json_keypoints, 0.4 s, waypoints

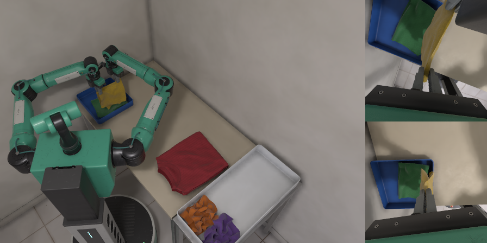R 664 -126 246, -1 0 -100, -71 -70 1, 3. L 578 -24 242, 0 1 -100, -65 -76 0, 12. Base. Camera -693 -428 1543, 61 -4 -79, -7 -100 0
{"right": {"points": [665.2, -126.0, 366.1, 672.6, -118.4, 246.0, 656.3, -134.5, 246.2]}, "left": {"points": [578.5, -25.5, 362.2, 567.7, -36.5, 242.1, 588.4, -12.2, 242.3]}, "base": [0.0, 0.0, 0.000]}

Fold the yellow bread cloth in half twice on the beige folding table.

{"right": {"points": [612.8, -156.5, 369.1, 619.2, -149.6, 249.1, 605.3, -164.0, 249.2]}, "left": {"points": [527.7, -55.3, 367.7, 518.6, -64.3, 247.6, 535.7, -43.2, 247.8]}, "base": [0.0, 0.0, 0.001]}
